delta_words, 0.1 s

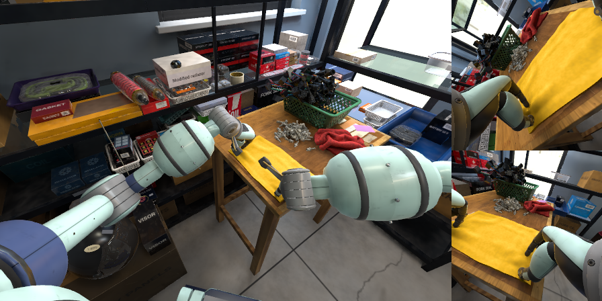R 169 470 340, -20 94 28, 81 0 59, 16, tips 15 25 124, 15 69 125, 7 43 74, -10 40 66. L 48 471 522, -19 94 28, -82 0 -57, 9, tips 15 -30 123, 15 -64 125, 7 -43 71, -10 -40 63. Camera 1206, 0 68 73, 100 0 0

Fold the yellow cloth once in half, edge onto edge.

R down 4 tipaway 0 close 10t500509498i501491498m500500499r500500499 L left 1 down 3 tipaway 0 close 9t502482495i503518494m500500498r500500498
